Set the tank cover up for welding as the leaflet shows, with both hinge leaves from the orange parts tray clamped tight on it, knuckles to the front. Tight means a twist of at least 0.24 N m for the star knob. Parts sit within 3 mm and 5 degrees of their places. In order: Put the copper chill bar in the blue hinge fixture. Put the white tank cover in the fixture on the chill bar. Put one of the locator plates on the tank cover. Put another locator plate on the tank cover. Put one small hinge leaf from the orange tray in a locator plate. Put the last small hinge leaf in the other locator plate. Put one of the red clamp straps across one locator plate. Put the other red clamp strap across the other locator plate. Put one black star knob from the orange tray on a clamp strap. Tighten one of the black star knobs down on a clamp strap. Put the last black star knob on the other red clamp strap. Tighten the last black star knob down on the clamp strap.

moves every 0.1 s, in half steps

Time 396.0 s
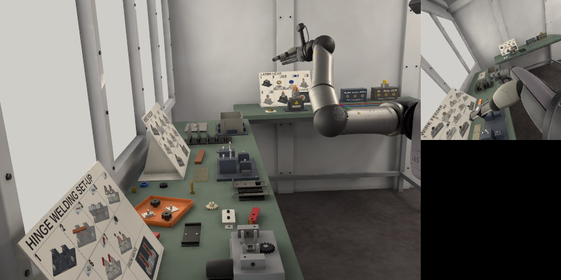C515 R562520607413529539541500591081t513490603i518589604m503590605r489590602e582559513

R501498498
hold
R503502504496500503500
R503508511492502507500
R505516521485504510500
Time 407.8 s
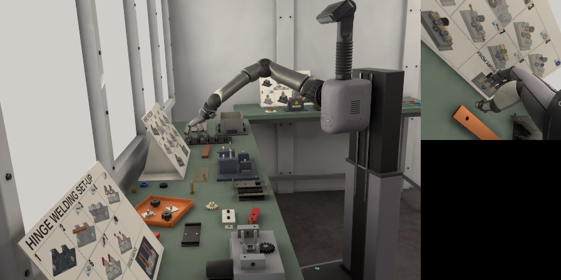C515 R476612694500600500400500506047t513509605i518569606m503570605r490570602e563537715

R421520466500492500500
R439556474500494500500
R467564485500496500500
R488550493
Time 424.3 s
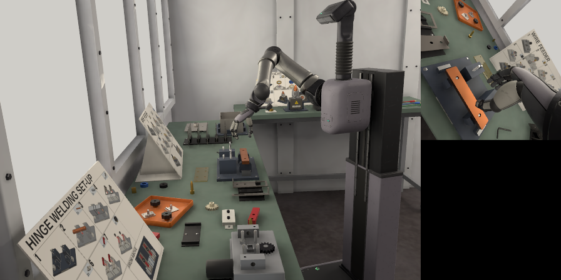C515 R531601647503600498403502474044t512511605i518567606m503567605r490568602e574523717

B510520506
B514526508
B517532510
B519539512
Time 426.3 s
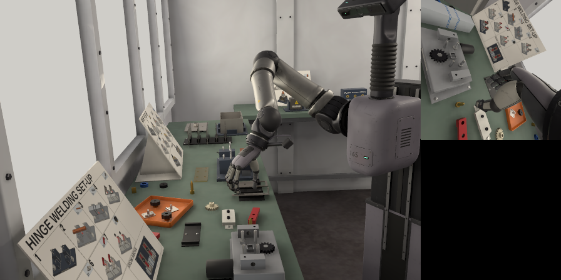C515 R521601498503600499412502452044t512511605i518567606m503567605r490568602e547523577

B519537511
B516531510
B513525508
B509518506
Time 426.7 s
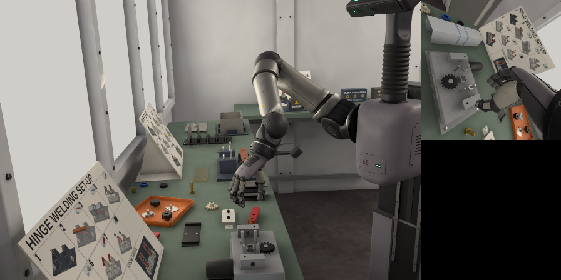C515 R522601478503600500414502450044t512511605i518567606m503567605r490568602e546523558

B506512503
hold
hold
hold
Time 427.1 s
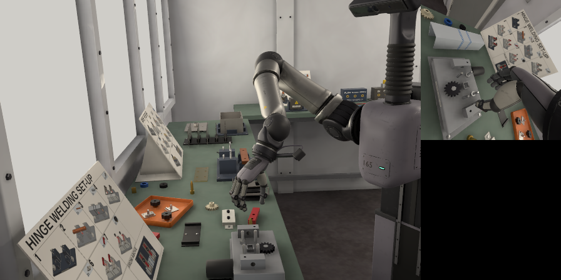C515 R523601474503600500414502449044t512511605i518567606m503567605r490568602e546523554

hold
hold
hold
hold
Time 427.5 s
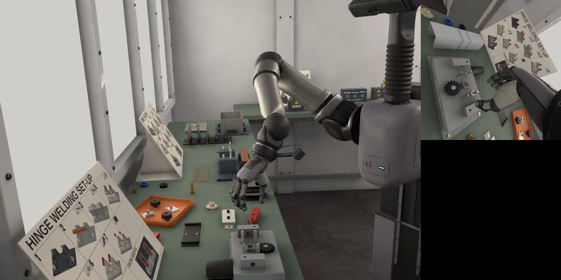C515 R523601474503600499414502449044t512511605i518567606m503567605r490568602e546523554

hold
R500498484501494503500t500493500i500508500m500508500r500507500
R494498465500488504500t500485500i500515500m500515500r500514500
R488498439499476511500
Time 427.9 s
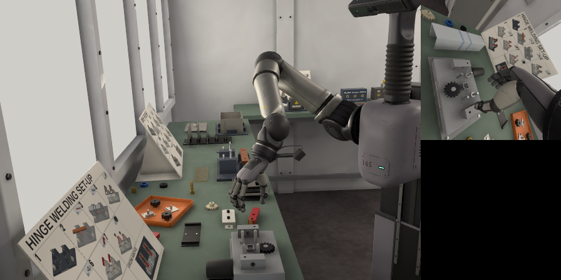C515 R522601472502600500415501447058t512505605i518575606m503575606r490575602e546522552

R482498420499466515500r500508500
R482500415499460518500
R483500418501458519500
R485498422501456519500
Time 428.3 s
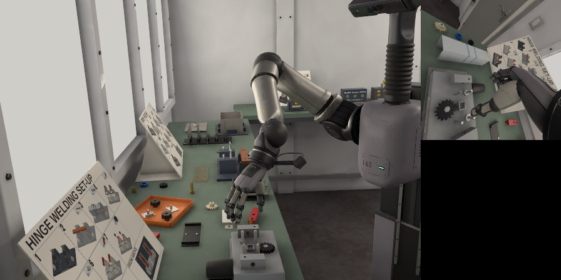C515 R519601459492600499429494429074t512496605i518582606m503582605r490583602e543523542

R485498426503456520500
R486498429504456518500
R486500429506456519500
R486498429506456519500
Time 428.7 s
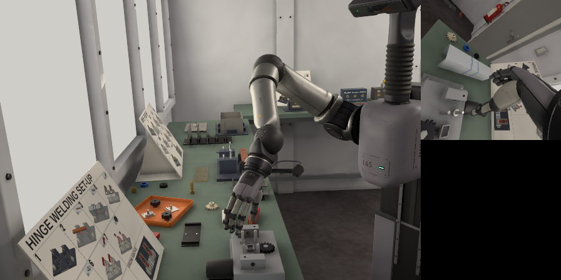C515 R515601446482598498452490413074t512496605i518582606m503582605r490583602e542524532

R486500429507458520500e497514446
R486498429507458520500e498518444
R486502429510458519500e496524444
R485512426512458520500e493536442
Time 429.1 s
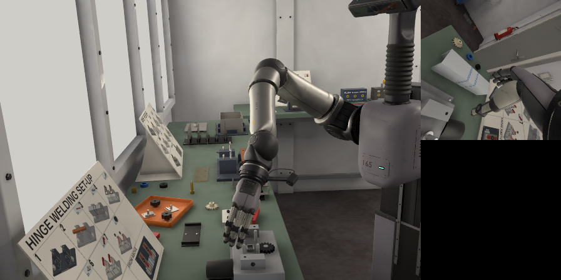C515 R512601433471596497477490403074t512496605i518582606m503582605r490583602e542527522

R484524423512458520500
R482542420512460520500
R483556423513462518500
R488558441510472515500
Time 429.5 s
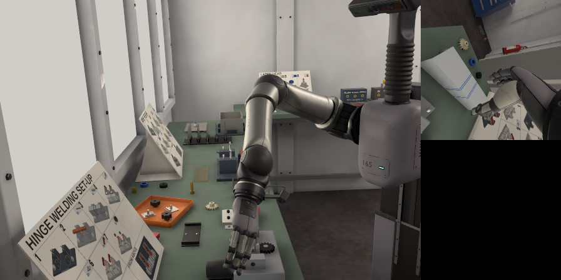C515 R509606421462593497499496400074t512496605i518582606m503582605r490583602e540538511

R496550466
R499530488
R501512498501498503500
hold
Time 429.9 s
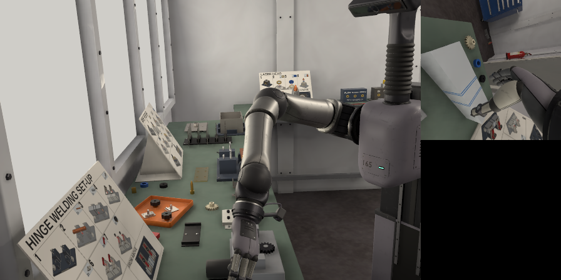C515 R508614415458591496509500400074t512496605i518582606m503582605r490583602e539544506

hold
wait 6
R502496501
hold
hold
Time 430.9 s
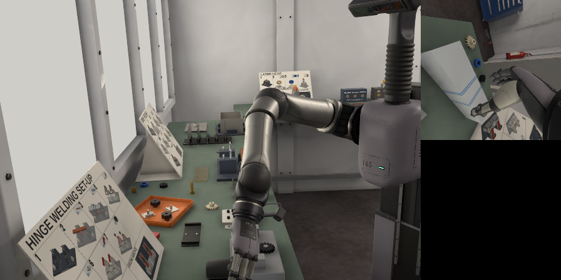C515 R508614415458591496509500400074t512496605i518582606m503582605r490583602e539544506

hold
R502512501
R501526503
R501548503
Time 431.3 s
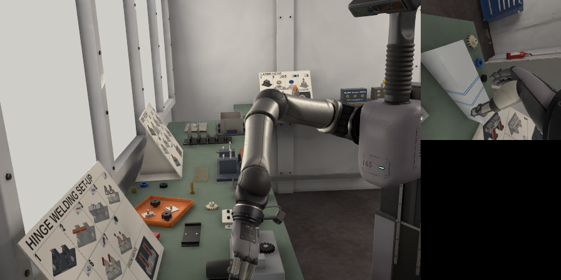C515 R507617416458591496509500400074t512496605i518582606m503582605r490583602e539545506

R501560503e498530487
R502558501e498532487
R503544499498500499500
R503524499
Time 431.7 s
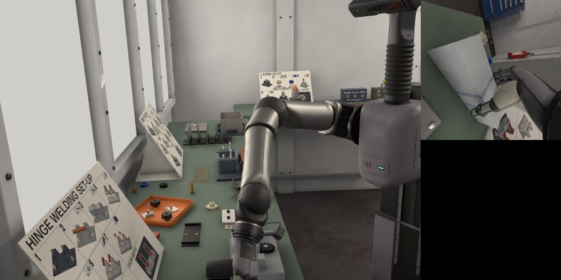C515 R507626416458591496509500400074t512496605i518582606m503582605r490583602e539550504

hold
hold
R502498501
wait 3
Rt500508500i500492500m500492500r500493500
Rt500511500i500489500m500488500r500489500
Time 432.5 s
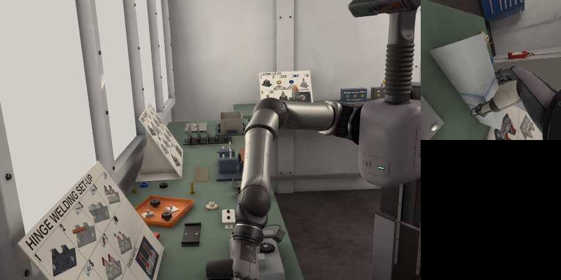C515 R507627416458591496509500400071t513497605i518580606m503581605r490581602e539551504

Rt500510500i500490500m500488500r500489500
Rt500510500i500490500m500490500r500489500
Rt500499500i500501500m501500500r500495500
Rt501513499i500494499m500497499r500499500
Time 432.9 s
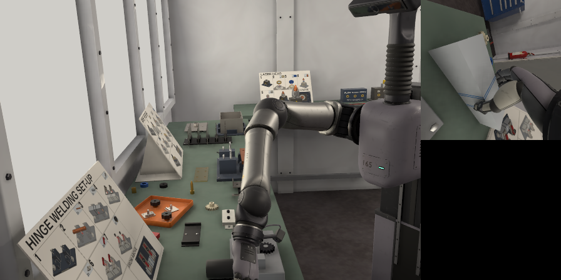C515 R507627416458591496509500400053t513505605i518571606m503571606r490570603e539551504

Rt502529495i500487498m500493498r500497499
Rt503539491i499480497m500489498r500495499
R502492501t503537491
R503482499t503539489i499477496m501485497
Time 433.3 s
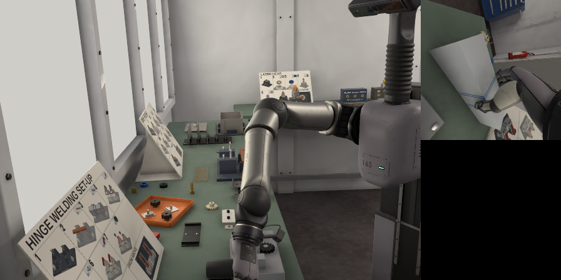C515 R507627416458591496509500400050t513508605i517571605m503571605r490571602e539551504

R503460499500502500500
R503430499499506502500r500494500
R503404499499512502500t500539489
R505382498500522500500t499537489m500487497
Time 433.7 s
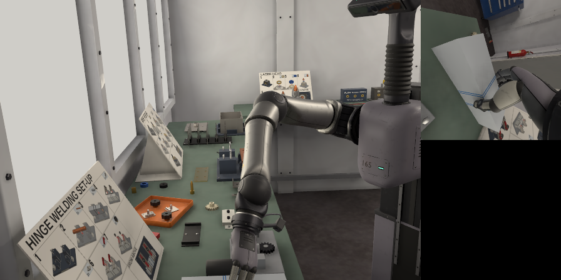C515 R507618416458591497506500400050t516508605i517571605m503570605r489570602e540545505

R505382498500528500500t498534491i500479497m500488498e523436503
R505392498500528500500t497532492i500481497m500489498
R504412500500526500500t497530493i500482497r501496499
R504426500500522500500t497529494i500483498m501490498
